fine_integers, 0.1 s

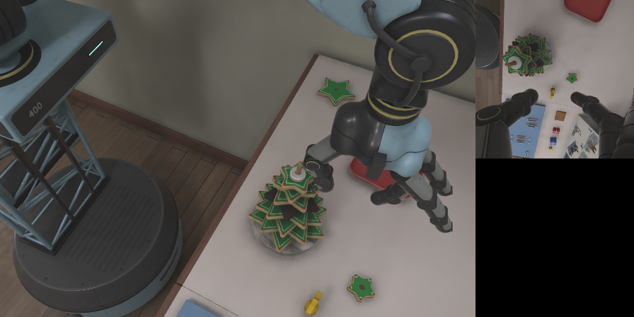R 791 -38 265, 1 0 -100, 100 9 1, 55, tips 0 -40 176, 30 125 157, 0 38 178, -30 124 157. Camera 746 -380 759, -23 54 -81, 92 39 0
79086,-3763,26474,21130,23170,27,5528,0,-4050,17578,3034,12471,15681,0,3808,17772,-3034,12428,15664

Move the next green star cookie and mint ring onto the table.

74388,-2369,26460,21174,23227,-53,5746,0,-4110,17581,3034,12426,15728,0,3938,17773,-3034,12431,15659
